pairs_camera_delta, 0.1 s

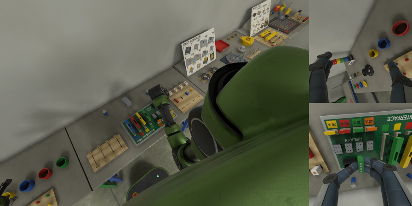R 28 13 943, -18 46 87, -78 47 -41, 5, tips 0 -11 144, 12 12 146, -12 11 147. L -674 389 556, -75 15 64, 60 57 56, 126, tips 0 75 145, 12 -74 147, -12 -74 147. Base. Head -37 57. Camera 927, 0 -54 -84

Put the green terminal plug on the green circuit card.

R: position x=-58 y=+25 z=-34 rotation rx=-1.0 ry=-1.1 rz=+0.1 grip=-5 thumb thumb_x=+0 thumb_y=+26 thumb_z=-14 index index_x=+0 index_y=-21 index_z=-11 middle middle_x=+0 middle_y=-24 middle_z=-12 | L: position x=+0 y=+0 z=+0 | base forward=+0 left=+0 turn_left=+0.0 | head pan=+0.1 tilt=+0.0
